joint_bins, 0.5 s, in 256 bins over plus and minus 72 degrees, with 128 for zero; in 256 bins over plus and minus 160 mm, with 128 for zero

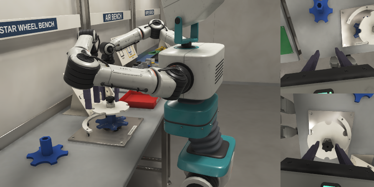R joints 117 13 -118 85 -60 74 147, 484 -50 180, 0 0 -100, 100 5 0, 66. L joints 116 55 -93 115 -69 101 -109, 382 236 266, 0 0 -100, 17 -99 0, 66. Torso joints 375. Base. Camera -247 1072 629, 42 -85 -31, -90 -44 -3

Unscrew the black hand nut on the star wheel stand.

128 128 128 127 128 128 130 66 128 128 128 128 128 128 128 131 128 128 128 128
